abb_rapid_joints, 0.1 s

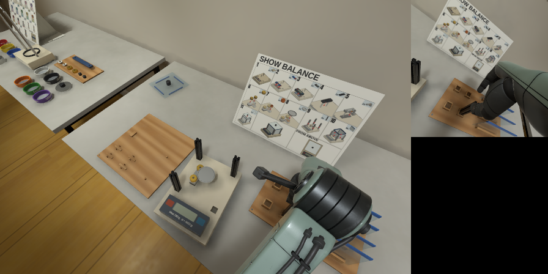R joints -6 13 105 4 -82 -6, 641 94 171, 0 0 -100, 98 22 0, 18, tips 19 30 148, 20 82 150, 8 52 89, -13 49 80. Torso joints 692. Base. Camera 347 68 661, 34 50 -79, 80 -60 -3
MoveAbsJ [-6.0,13.2,105.3,4.3,-81.7,-6.0], vmax, fine, tool0;
g_MoveTo 18.0;
Set_thumb [19.3,30.0,148.5];
Set_index [20.0,82.0,149.8];
Set_middle [8.3,52.3,89.0];
Set_ring [-13.3,48.6,79.5];
Set_torso [691.9];
Set_base [0.0,0.0,0.0];

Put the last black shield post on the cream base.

MoveAbsJ [-3.9,13.2,104.2,5.0,-80.8,-7.6], vmax, fine, tool0;
g_MoveTo 17.8;
Set_thumb [19.3,29.8,148.6];
Set_index [19.6,81.1,149.6];
Set_middle [8.2,52.6,88.7];
Set_ring [-13.3,48.6,79.6];
Set_base [0.1,0.0,0.0];
